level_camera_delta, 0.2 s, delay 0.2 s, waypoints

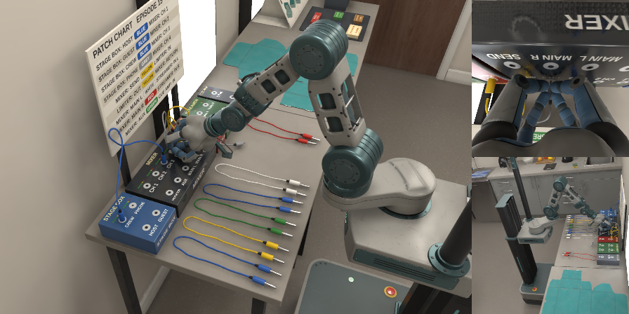R -163 825 925, -69 67 28, -70 -51 -51, 13, tips 0 -17 155, 13 0 154, 0 15 155, -15 0 155. Base. Camera 1758, 1 68 73, 100 -2 0

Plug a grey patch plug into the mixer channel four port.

R496489501500499499511t500496501i507500503m500506503r492500503 B500500500
